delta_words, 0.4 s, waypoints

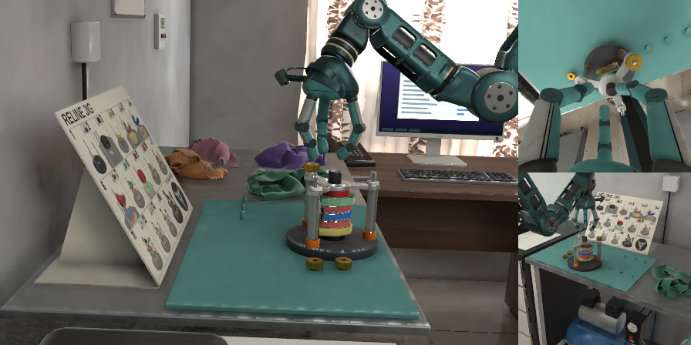R 126 212 1106, 0 100 1, 82 0 57, 39, tips 0 -28 152, 24 14 152, -24 14 152. Base. Camera 400, 1 23 97, 100 -3 0

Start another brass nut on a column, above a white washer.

R right 20 down 15 near 84 ccw 41 tipright 1 open 1t500500500i501500500m500500500 B500500499
